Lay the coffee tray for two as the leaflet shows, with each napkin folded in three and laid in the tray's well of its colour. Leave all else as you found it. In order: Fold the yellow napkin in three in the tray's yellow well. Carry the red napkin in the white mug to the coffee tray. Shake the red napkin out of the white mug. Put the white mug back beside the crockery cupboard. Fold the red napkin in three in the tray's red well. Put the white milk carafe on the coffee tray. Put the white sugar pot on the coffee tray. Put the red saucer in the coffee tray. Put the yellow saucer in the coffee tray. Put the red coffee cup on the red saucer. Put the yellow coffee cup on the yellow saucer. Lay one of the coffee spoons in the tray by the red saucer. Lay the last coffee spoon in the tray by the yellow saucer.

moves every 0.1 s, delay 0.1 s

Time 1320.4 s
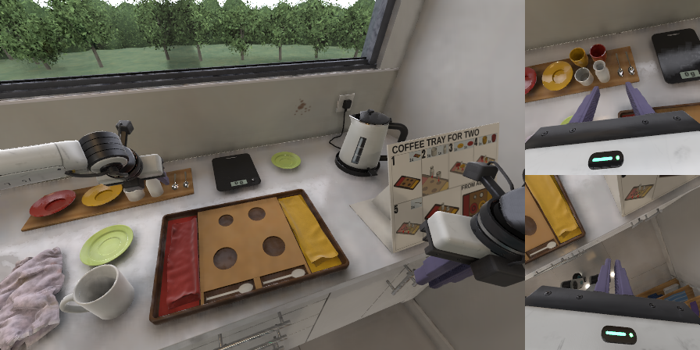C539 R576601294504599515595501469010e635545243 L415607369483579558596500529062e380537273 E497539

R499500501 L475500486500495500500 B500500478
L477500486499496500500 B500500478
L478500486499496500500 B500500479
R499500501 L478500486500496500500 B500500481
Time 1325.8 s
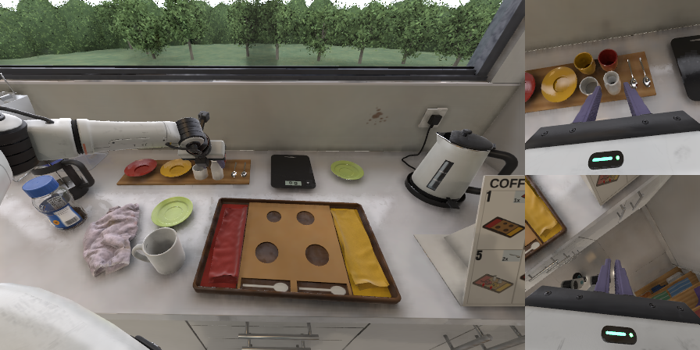C539 R597598256510599512573501432010e629545186 L454613405499580560600500502054e400539315 E526539

L500505503500500500496
L500505503
L499504503
L500504503500500500506
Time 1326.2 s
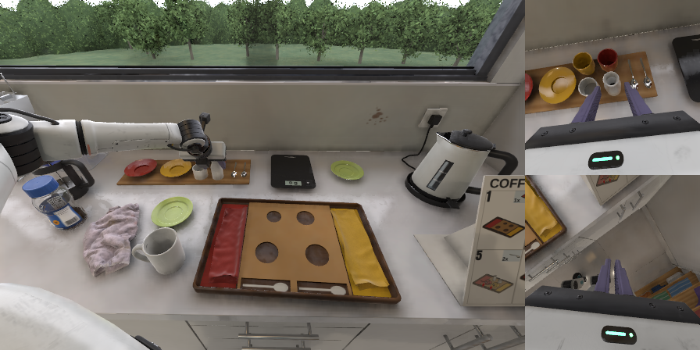C539 R597598256510599512573501432010e629545186 L454615406499580560600500502052e401540316 E526539

L501504503
L500505504
L500505504
L500505503
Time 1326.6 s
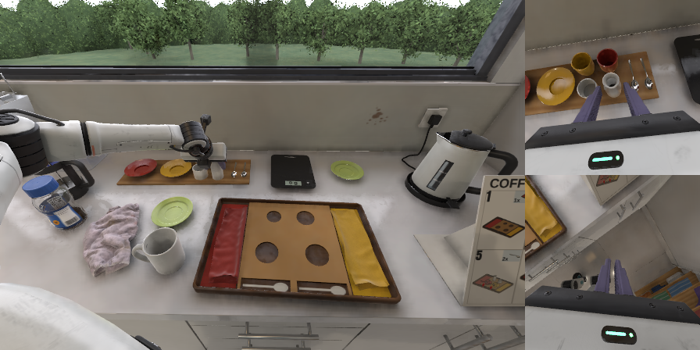C539 R597598256510599512573501432010e629545186 L454617407499580560600500502052e403541317 E526539

L500504503
L500504504
L500504504
L500505503
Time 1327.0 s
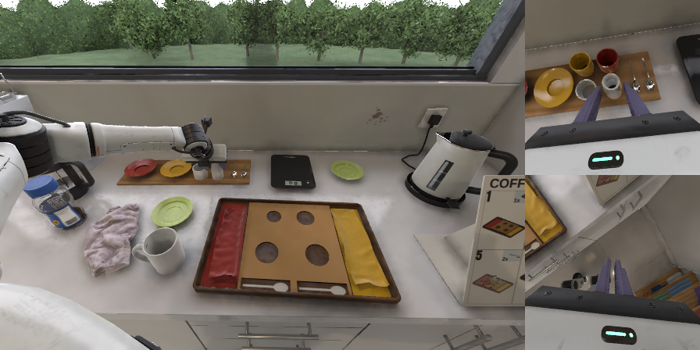C539 R597598256510599512573501432010e629545186 L454619409499580560600500502052e404542318 E526539

L500505503
L500504503
L500504503
L500505503
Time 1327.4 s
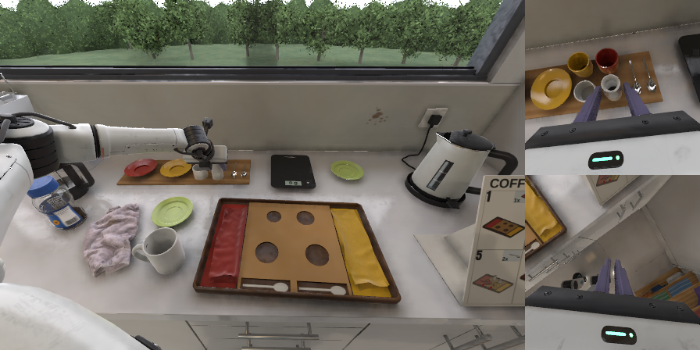C539 R597598256510599512573501432010e629545186 L454621410499580560600500502052e405542318 E526539

L500505503
L500504503
L501504504
L501505504
